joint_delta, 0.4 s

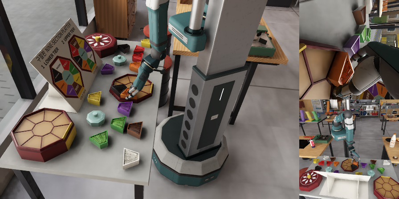R joints -101 59 126 -52 -57, -11 460 41, 42 45 -79, -80 59 -9, 48, tips 15 3 125, 15 89 126, 6 44 74. Torso joints 737. Base. Camera -860 762 793, 67 -33 -67, -41 -91 3

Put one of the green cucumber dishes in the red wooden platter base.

R571390527601559506t499496500i500505500m500500500 B500500500
